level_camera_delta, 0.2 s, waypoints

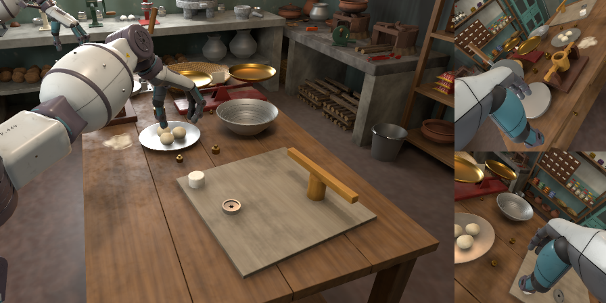R -139 427 885, 0 100 0, 84 0 54, 65, tips 21 15 153, 30 101 155, 6 101 155. L -680 395 1529, 0 100 0, -99 0 11, 90, tips 21 -3 153, 30 -113 155, 6 -113 155. Base. Camera 1397, 0 52 86, 100 0 0

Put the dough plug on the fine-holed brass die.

R530520460500503500499t500501500i500500500m500500500 L501500500500499501501i500500500m500500500 B500500500
